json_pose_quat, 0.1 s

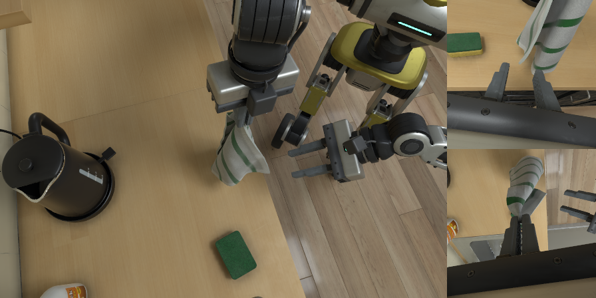R 536 -213 1255, 11 0 -99, -74 66 -8, 4. L 499 -96 1085, 46 -68 -56, -83 -56 0, 36. Camera 743 -134 1706, -30 -17 -94, -48 88 0
{"right": {"position": [0.536, -0.213, 1.255], "rotation": [0.049, -0.410, 0.910, -0.024], "gripper": 0.004}, "left": {"position": [0.499, -0.096, 1.085], "rotation": [0.219, 0.781, -0.414, 0.413], "gripper": 0.036}}

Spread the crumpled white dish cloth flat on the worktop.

{"right": {"rotation": [0.048, -0.409, 0.911, -0.024], "gripper": 0.000}, "left": {"position": [0.511, -0.115, 1.073], "rotation": [0.243, 0.752, -0.461, 0.403]}}
